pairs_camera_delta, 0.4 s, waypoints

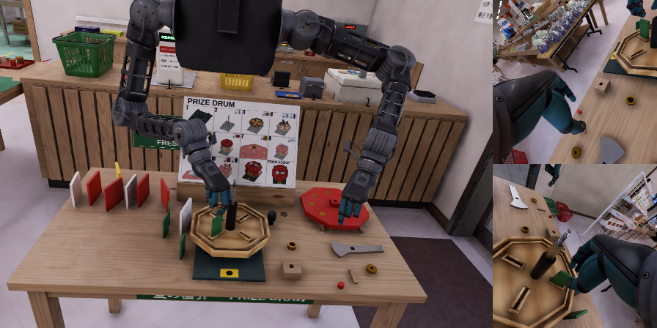R -85 123 950, -8 91 42, 71 34 -61, 20, tips 15 29 124, 24 64 125, 6 64 125, -10 40 66. L 277 146 943, -10 87 47, 53 -36 77, 30, tips 15 -16 124, 15 -77 125, 7 -43 74, -10 -41 66. Base. Camera 1516, 10 -88 -47

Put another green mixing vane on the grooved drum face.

R: position x=-65 y=-36 z=+34 rotation rx=-0.5 ry=-21.9 rz=-8.0 grip=-1 thumb thumb_x=+0 thumb_y=+0 thumb_z=+0 index index_x=+0 index_y=+0 index_z=+0 middle middle_x=+0 middle_y=+1 middle_z=+0 ring ring_x=+0 ring_y=+1 ring_z=+0 | L: position x=+0 y=+0 z=+0 grip=-1 thumb thumb_x=+0 thumb_y=+0 thumb_z=+0 index index_x=+0 index_y=+0 index_z=+0 middle middle_x=+0 middle_y=+0 middle_z=+0 ring ring_x=+0 ring_y=+0 ring_z=+0
